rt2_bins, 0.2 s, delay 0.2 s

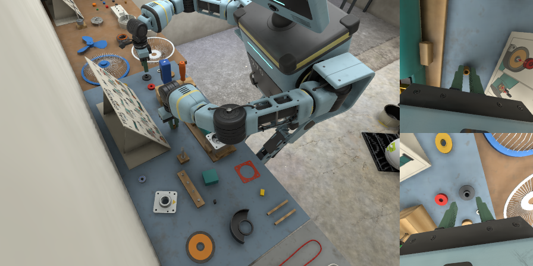R 516 -436 77, 0 0 -100, 0 -100 0, 44. L 492 -55 21, 0 1 -100, 99 15 0, 15. Base. Camera 660 586 861, -25 -54 -81, -92 39 3

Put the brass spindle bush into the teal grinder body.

0 128 128 128 128 128 128 130 124 133 149 128 128 128 255 128 128 128
